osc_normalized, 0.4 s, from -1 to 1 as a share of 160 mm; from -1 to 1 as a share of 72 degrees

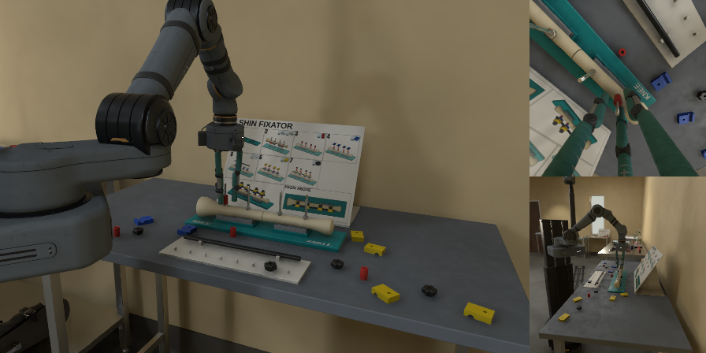R 485 323 932, 0 0 -100, -75 -66 0, 34. Base. Camera 109 -679 1273, 43 87 -26, 90 -44 2

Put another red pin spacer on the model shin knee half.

[-0.024, 0.000, 0.305, 0.000, 0.000, 0.000, 0.46, 0.000, 0.000, 0.000]
